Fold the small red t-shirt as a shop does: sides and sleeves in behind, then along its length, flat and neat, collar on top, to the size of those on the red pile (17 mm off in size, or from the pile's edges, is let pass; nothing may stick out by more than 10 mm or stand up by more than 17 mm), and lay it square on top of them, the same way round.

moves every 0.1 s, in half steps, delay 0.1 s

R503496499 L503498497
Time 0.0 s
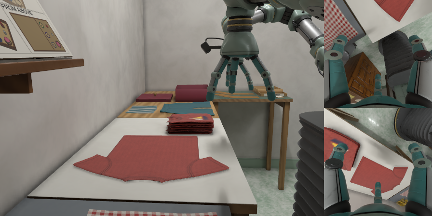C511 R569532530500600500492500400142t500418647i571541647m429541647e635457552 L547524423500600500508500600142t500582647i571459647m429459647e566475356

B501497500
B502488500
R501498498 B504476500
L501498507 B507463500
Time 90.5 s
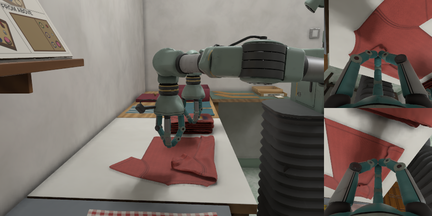C511 R531566529500600500595500468003t500491647i508505646m492505646e567503589 L502565454500600501423500564003t500509647i508495646m492495646e554503408

L468496512
hold
hold
hold
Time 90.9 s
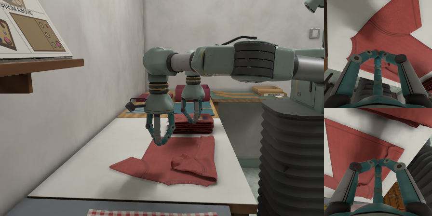C511 R531566529500600500595500468003t500491647i508505646m492505646e567503589 L497564456500600501423500564003t500509647i508495646m492495646e553503412

hold
B501500499
B507500494
B518501483
B530502472
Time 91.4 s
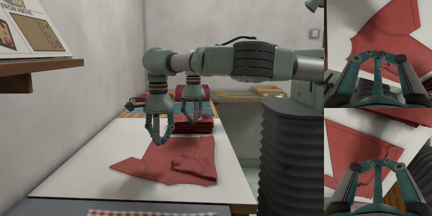C511 R531566530500600500594500467003t500491647i508505646m492505646e566503591 L495564458499600501424499564003t500509647i508495646m492495646e548503414

B539502464
B541501463
B537501466
B526501475
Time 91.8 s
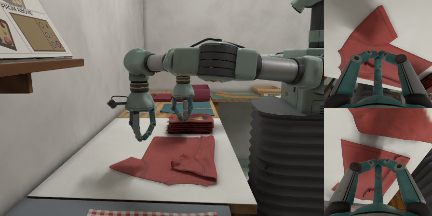C511 R518567542501600500591499458003t500491647i508505646m492505646e561503600 L476566474501600501430500571003t500509647i508495646m492495646e526503426

B513501487
hold
hold
hold
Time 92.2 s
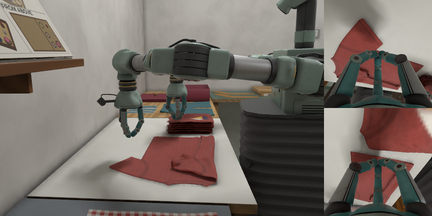C511 R516566547500600500589500455003t500491647i508505646m492505646e560502602 L471565480500600500432500574003t500510647i508495646m492495646e521503428

hold
hold
hold
hold
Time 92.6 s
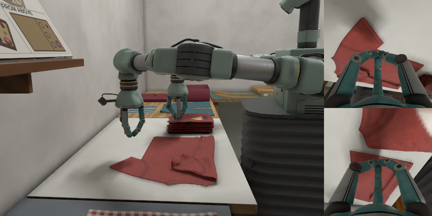C511 R516567547500600500589500455003t500491647i508505646m492505646e560503602 L471565480500600501432500574003t500510647i508495646m492495646e521503429

hold
hold
hold
L502498501
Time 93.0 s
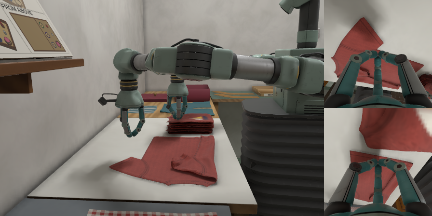C511 R516566547500600500589500455003t500491647i508505646m492505646e560503602 L472564480500600501432499574003t500510647i508495646m492495646e521503429

hold
hold
R495498498500496500500t500492499i507504500m493504500 L498498495500502500500t500508500i506496500m493496500
R486498498500492500500t500486499i512507500m488507500 L490500487t500514500i512493500m488494500
R474498495500486500500t500488500 L485502480500504500500t500512500m489494500
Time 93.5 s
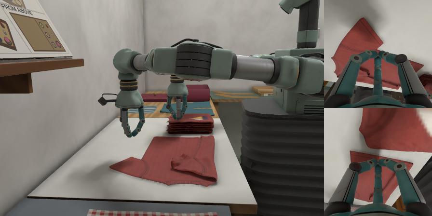C511 R516566547500600500589500455005t500489647i509505646m491505646e560503602 L472564480500600501432500574005t500511647i509495646m491494646e521503429

R468498494500484500500 L480506476500506500500
R462500492500480500500 L476508474500508500500
R459502493500478500500 L474510471500510500500
R458504492499474502500 L474512471499510502500
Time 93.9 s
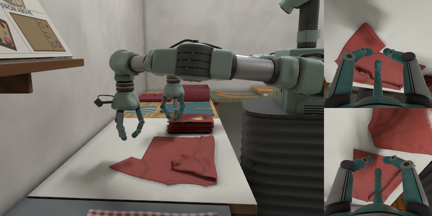C511 R510567546501600500593499464029t500477647i520512646m481512646e557502597 L468566476500600501435500576030t500523647i520488646m481489646e521504429

R457506494499472502500 L474516471499510502500
R457510494499472502500 L474518471499510502500
R457512494500472500500 L474522471500510500500
R457516494500470500500 L476524474500512500500
